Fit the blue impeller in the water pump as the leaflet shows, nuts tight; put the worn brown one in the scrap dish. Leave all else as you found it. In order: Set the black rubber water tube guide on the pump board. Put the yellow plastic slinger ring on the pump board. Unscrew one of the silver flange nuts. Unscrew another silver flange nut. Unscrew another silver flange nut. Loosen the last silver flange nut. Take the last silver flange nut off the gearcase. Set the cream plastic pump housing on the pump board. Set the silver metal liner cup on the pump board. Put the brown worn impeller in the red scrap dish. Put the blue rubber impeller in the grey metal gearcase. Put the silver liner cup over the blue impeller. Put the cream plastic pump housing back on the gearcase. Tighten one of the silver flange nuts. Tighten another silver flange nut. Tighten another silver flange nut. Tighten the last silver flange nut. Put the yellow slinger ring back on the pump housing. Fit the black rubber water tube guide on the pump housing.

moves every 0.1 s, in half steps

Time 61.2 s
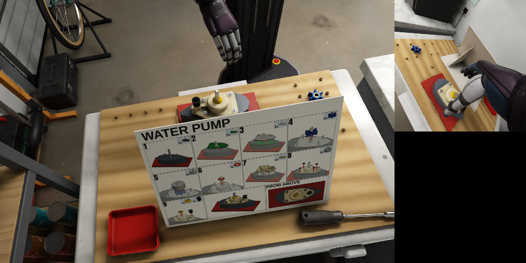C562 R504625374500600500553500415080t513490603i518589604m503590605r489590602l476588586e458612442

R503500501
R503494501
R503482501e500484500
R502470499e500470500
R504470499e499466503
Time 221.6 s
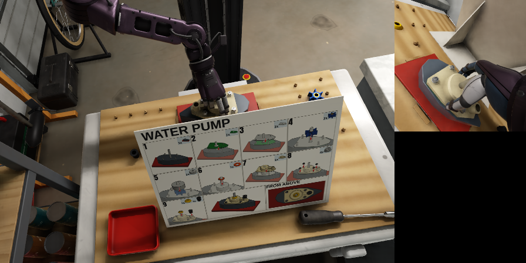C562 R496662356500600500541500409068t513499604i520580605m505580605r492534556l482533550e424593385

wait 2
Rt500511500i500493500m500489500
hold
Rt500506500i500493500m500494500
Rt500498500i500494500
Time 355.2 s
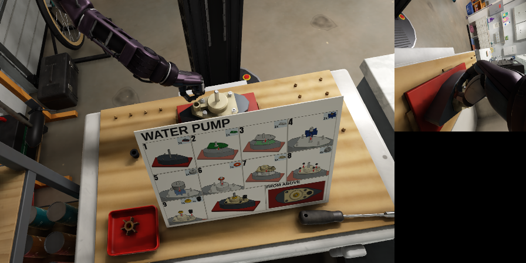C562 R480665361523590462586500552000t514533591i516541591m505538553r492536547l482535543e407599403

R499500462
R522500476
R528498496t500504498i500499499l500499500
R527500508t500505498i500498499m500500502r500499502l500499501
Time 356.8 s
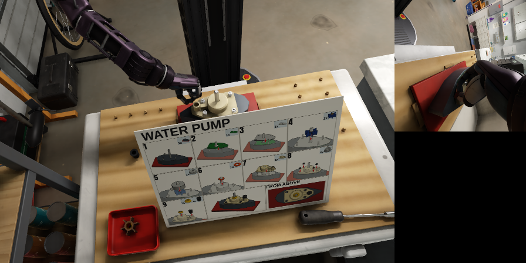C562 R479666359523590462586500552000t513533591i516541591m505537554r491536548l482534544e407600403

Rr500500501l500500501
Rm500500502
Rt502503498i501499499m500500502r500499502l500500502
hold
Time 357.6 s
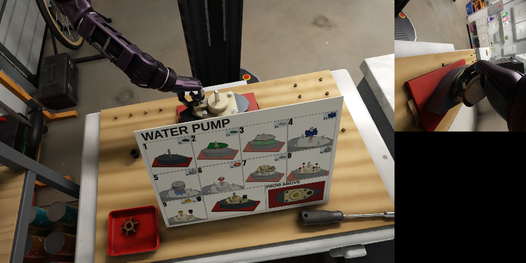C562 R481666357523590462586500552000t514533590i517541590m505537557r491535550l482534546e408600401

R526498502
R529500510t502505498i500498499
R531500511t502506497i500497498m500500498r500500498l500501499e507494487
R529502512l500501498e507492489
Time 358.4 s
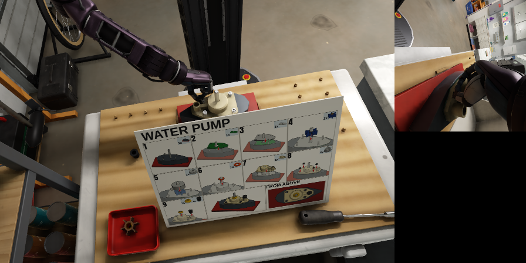C562 R488665362523590462586500552000t516532591i517541590m505537553r491536547l482535543e410598398

R469504509t499506498i499500500
R445502487t500503498i500499499m500500501r500500501l501499501
R451498466t500503498i500499499m500500502r500499502l501499502
R486498459m500500503
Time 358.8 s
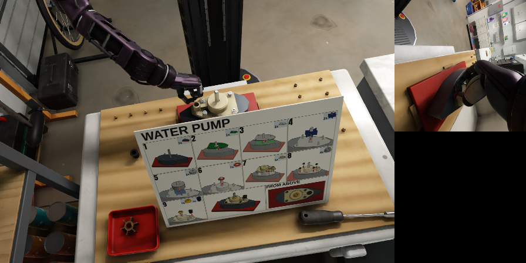C562 R480665359523590462586500552000t515533591i517542591m505537555r492535549l482534544e407599403

R517500468r500499502
R529500487l500500501
R524500504t500504498i500498499m500500501
R529502512t500507497i500497498m500500499r500501499l500500499
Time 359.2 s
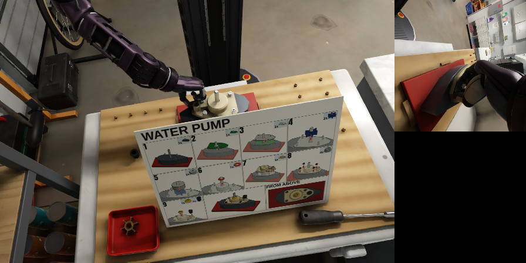C562 R482665357523590462586500552000t515531591i517540590m505537556r492535550l482534545e409599399

R529504515m500500498r500501498
R531504515
R525506516m500500498r500501498l500501499
R526506520m500500498l500501499
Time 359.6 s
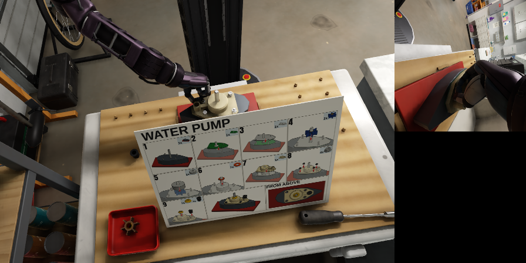C562 R486665360523590462586500551000t514529591i517539590m506537554r492536548l482535544e410599399

R520506520i501497499m500500499
R498506520m500500501r500500501
R473506512i500499500r500499501l501499501
R460506497
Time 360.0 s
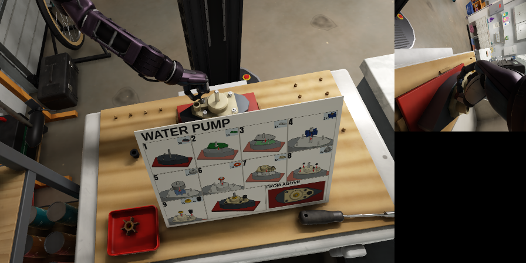C562 R484665362523590462586500552000t512533591i518540591m506537554r492536548l482535544e408599401

R462500475i499499499m500500501
R485500465
R511500467t503504499i500499499m500500499e520492472
R527500486m500500501r500500501
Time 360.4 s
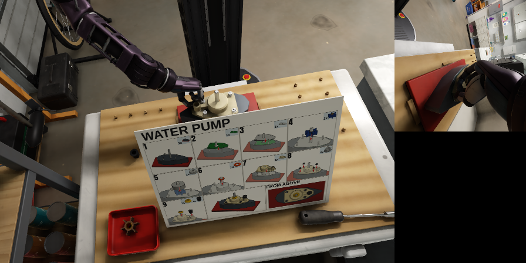C562 R481665357523590463586500552000t513534591i517541591m506537555r492535549l482534544e408599401

R528500504t502503498l500500501
R529502512t502506497i500497498
R531502513m500500499r500500499l500501500
R531504513m500500498r500501498l500501499
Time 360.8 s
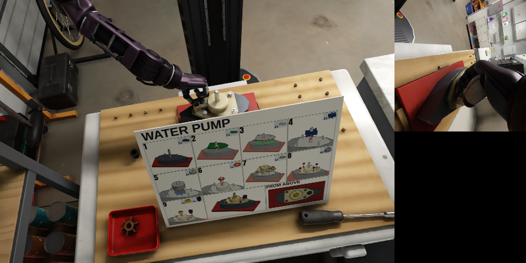C562 R485665359523590462586500552000t513532590i517540590m506537555r492535549l482535545e410598399

R529506514l500501498
R527508514m500500498
R520506518i501496498
R498508522
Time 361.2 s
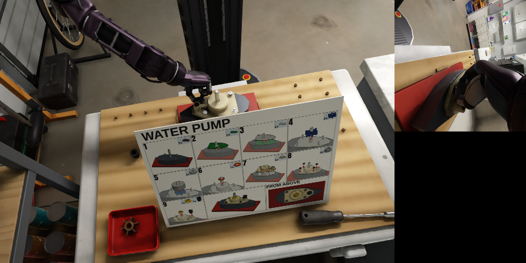C562 R487664361523589461586500551000t511527591i517537589m506537553r492536548l482535543e410598399

R475508518r500500499
R462506503
R458500481t504508497i500500499
R470500478m500500501r500500501l500500501
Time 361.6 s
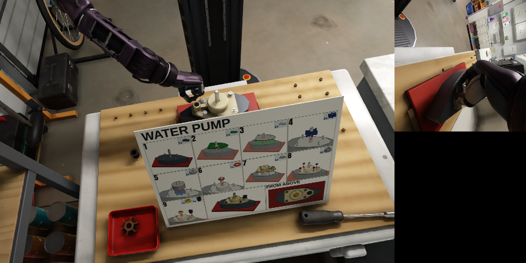C562 R480665360523590462586500552000t512533591i516541591m506537553r492536547l482535543e407599403

R487500487i501498498
R498500496t503503498i500499499m500500502r500499502l500499501
Rt503503499m500500502l501499501
Rm500500502r500499502l501499502
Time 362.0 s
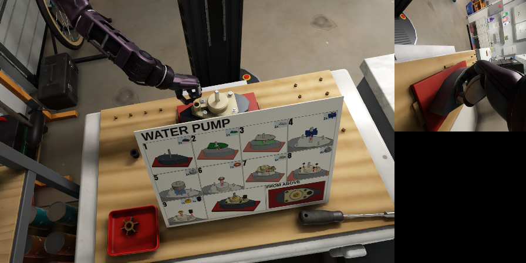C562 R479666359523590462586500552000t513534591i516542591m506537555r492535549l482534545e407599403

Rt502502499m500500502
hold
R509498493i501499499
R520498480m500500501
R527500482r500500501
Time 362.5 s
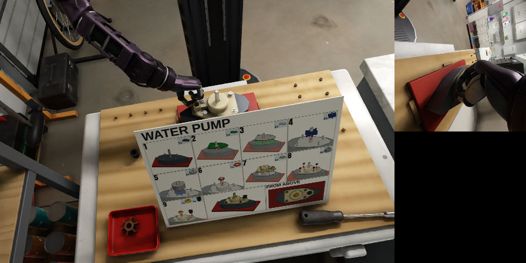C562 R481665357523590462586500552000t513533591i517542590m506537557r492535550l482534546e408599401

R528500496
R525500508
R531500513e507494487
R531502513e507492487
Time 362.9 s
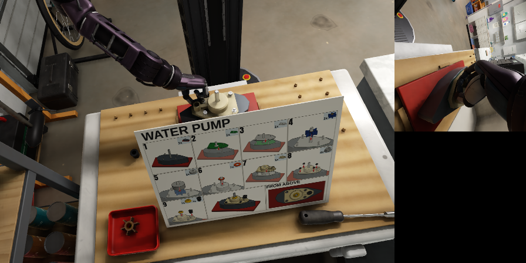C562 R484665359523590462586500552000t513532590i517540589m506537557r492535551l482534546e410599399

R529502512
R529502514
R532500517
R514502519t501510496i500497500r500500499
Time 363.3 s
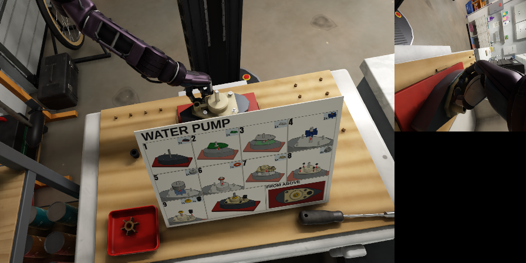C562 R487665361522590462586500551003t514523593i517541590m506537557r492535551l482534546e410598398

R484504519t501515495i500496499m500500498r499500498l500500499
R464506505t502516493i500496498l500500498
R452502484m500500498r500500498
R469498463t504508496i500499499m500500498r500501498l500501499
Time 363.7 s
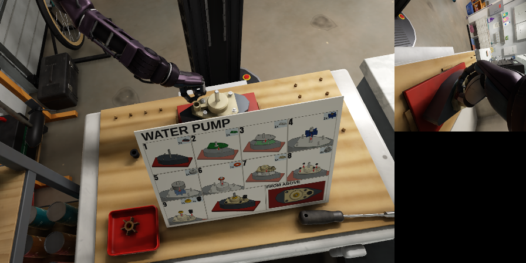C562 R481665360523590462586500552000t512533590i517540590m506537555r492535549l482534544e407599402

R499500460t503507497l500501499
R522502476i500497498
R528500498t502503499i499499499
R527500510t502505499i500498499m500500501r500500501l501499501
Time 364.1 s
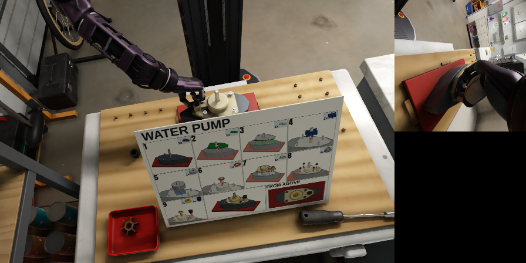C562 R482665357523590462586500552000t513532590i517539590m506537554r492536548l482535543e409599399

R531500513t502507497i500497498
R531504515m500501500r500501500l501500500
R527506516i500497498l500501499
R526508518t502507498m500500498r500500498
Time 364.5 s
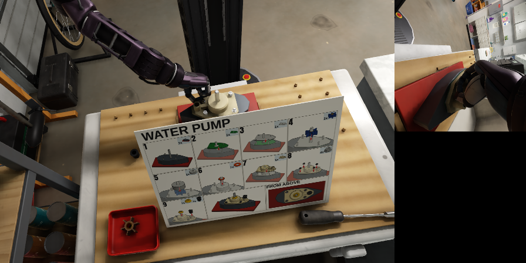C562 R486665360523590462586500551000t513531590i517540590m506538554r492536548l482535543e410598399

R524506518i500496498m500500499r500500499
R508506521
R481508518t503512497
R464508507
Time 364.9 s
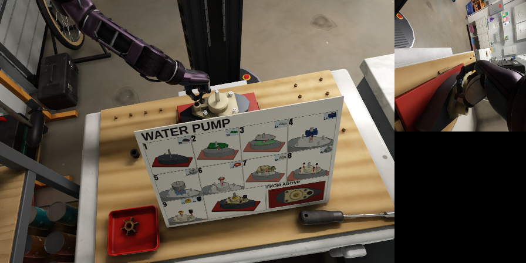C562 R485666362523590462586500552000t513533591i519539590m506538553r492536547l482535543e409599400

R459502485t503507498i499501500
R468500481t502504498i498501500m500499502r500499502l500499502
R483500483t502504498i498500499m500499504r500499503
Rt502503498m500499503
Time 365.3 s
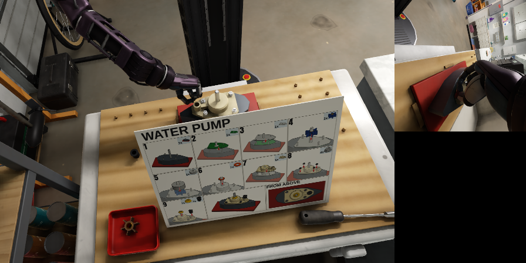C562 R479666359523590462586500552000t513534591i517542591m506537556r492535549l482534545e407599403

Rm500500502l501499501
hold
R500500502i500498499
Rl500500501
R502492502500504500500
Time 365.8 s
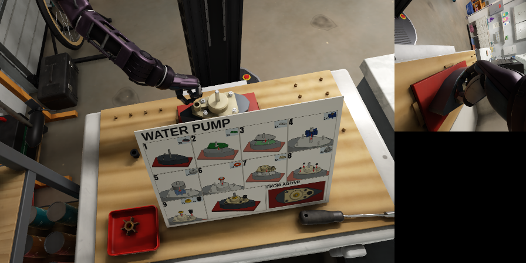C562 R479666359523590462586500552000t513534591i517542591m506537557r492535550l482533546e407599403

R510466501500514500500t502503498
R520440500502524500500
R528436498502534502500
R536444495502538502500
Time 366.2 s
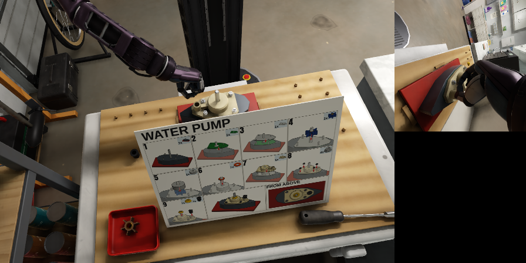C562 R482657359517590460592500539000t513534591i517542591m506537557r492535550l482534546e405598405

R538458497502542500500i500499499
R536470501502542498500t501502498
R537480505502542498500
R537486509502542500500
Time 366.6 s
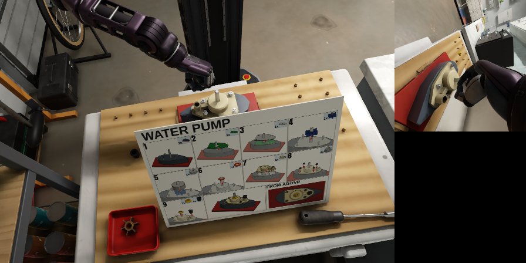C562 R488650358506591458599500513000t513533590i516542591m506537557r492535550l482534546e407596403

R535490511502542500500
R535494513502542500500
R533498513502542500500e525490468
R533502515502542498500e537488461
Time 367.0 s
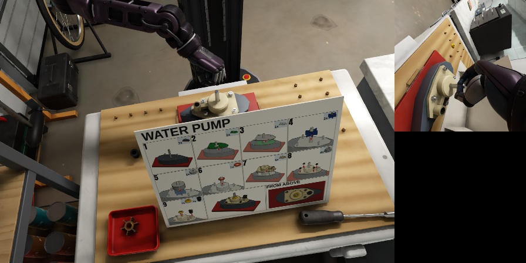C562 R494649361494591460599500485000t513533590i516542591m506537557r492535550l482534546e411595397

R533504515502542498500e539496459
R534508519502542498500e548500454
R532514521502542500500
R532518523502542500500
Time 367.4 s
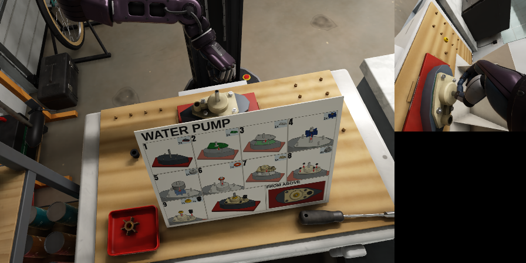C562 R500651364484592464591499458000t513533590i516542591m506537557r492535550l482534546e420594388

R531526529502542500500
R531534533502542500500e580514445
R527546536502540500500e598490445
R521552528502534500500e616452452
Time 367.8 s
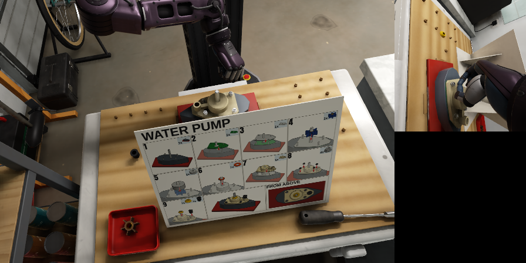C562 R505657370476593471576500435000t513533590i516542591m506537557r492535550l482534546e436596378

R505548512500522500500e580458471
R496534498e531482489
R492520497e500506500
hold
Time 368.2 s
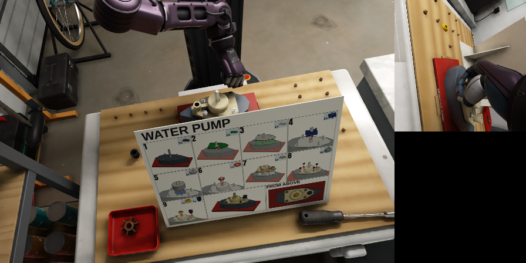C562 R505665371473593473569500428000t513533590i516542591m506537557r492535550l482534546e446591374

hold
hold
hold
R500498500
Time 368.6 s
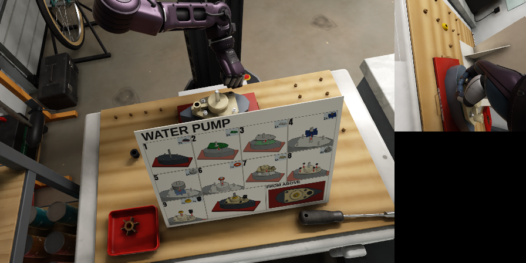C562 R505665371473593474570500428000t513533590i516542591m506537557r492535550l482534546e446592374

R491500489
R484500477
R492500475
R506498479
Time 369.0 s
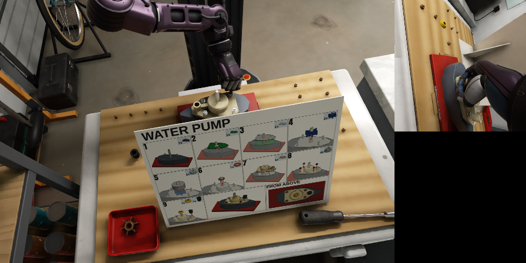C562 R503665368473593474570500429000t513533590i517541590m506537557r492535550l482534546e443591375

R516500477
R518504474
R518504476
R520502476500502500500
